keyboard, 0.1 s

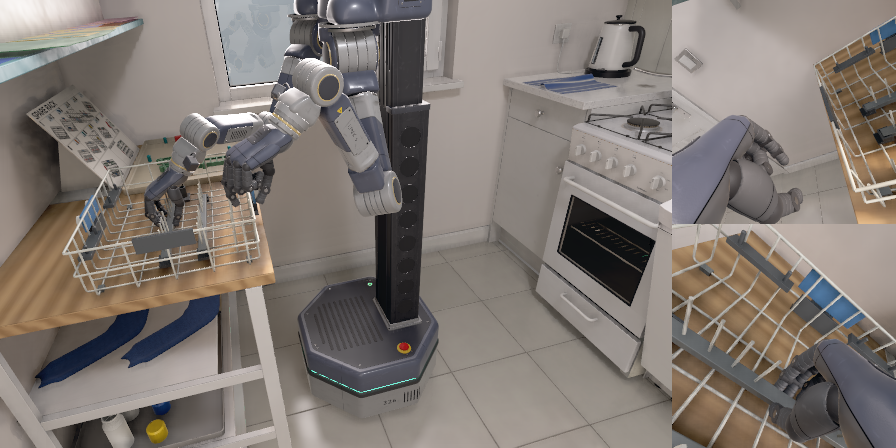R -437 478 879, -1 100 -3, -95 -1 -30, 13, tips 16 35 123, 20 62 125, 4 62 125, -12 62 121, -28 59 109. L -178 321 667, -17 99 -4, 86 17 49, 17, tips 15 -24 124, 15 -69 125, 6 -43 75, -10 -41 66, -21 -40 59. Base. Camera 1328, -3 50 87, 100 6 0

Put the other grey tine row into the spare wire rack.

R> x13 L> x1
